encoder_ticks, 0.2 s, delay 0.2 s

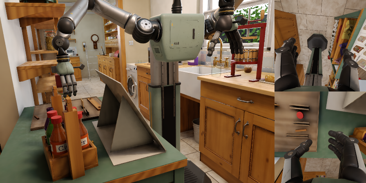R joints 36 133 -77 108 -46 24 68, 154 -684 1012, 7 1 -100, 98 19 7, 46, tips 0 -32 145, 23 31 147, 0 31 147, -23 31 147. L joints 128 3 -105 90 -77 38 -94, 483 -42 1176, 0 0 -100, 0 -100 0, 126, tips 0 76 145, 23 -74 147, 0 -74 147, -23 -74 147. Torso joints 779. Base. Camera 1169 -717 1227, -91 35 -23, 37 93 -5
2457,3562,1172,3275,1526,2325,2825,46,0,-32,145,23,31,147,0,31,147,-23,31,147,3501,2086,850,3072,1169,2476,976,126,0,76,145,23,-74,147,0,-74,147,-23,-74,147,779,0,0,2048

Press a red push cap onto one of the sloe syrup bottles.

2528,3613,1011,3250,1560,2317,2899,45,0,-32,145,23,31,147,0,31,146,-23,31,147,3501,2086,850,3071,1169,2476,975,126,0,76,145,23,-74,147,0,-74,147,-23,-74,147,779,0,0,2048
